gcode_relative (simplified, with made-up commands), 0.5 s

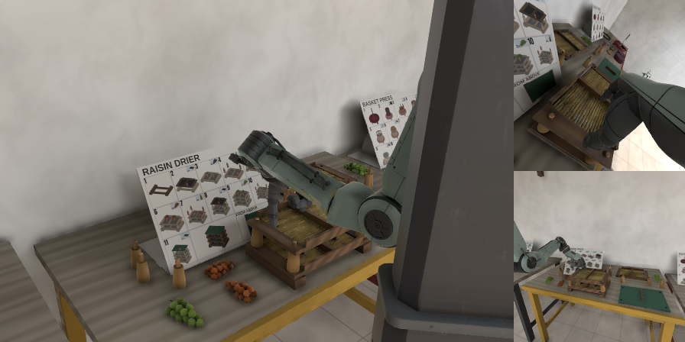R 451 280 163, 3 -4 -100, 76 -65 5, 60, tips 19 2 149, 20 112 150, 7 52 90, -13 49 79. Base. Camera -660 245 782, 91 10 -41, 11 -99 1

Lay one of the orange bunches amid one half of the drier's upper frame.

G91 G1 X-90.7 Y61.2 Z-12.1 A-0.9 B4.0 C4.5 S33.6
M100 (thumb) 1.1 14.8 -15.8
M100 (index) 0.4 -14.6 -11.7
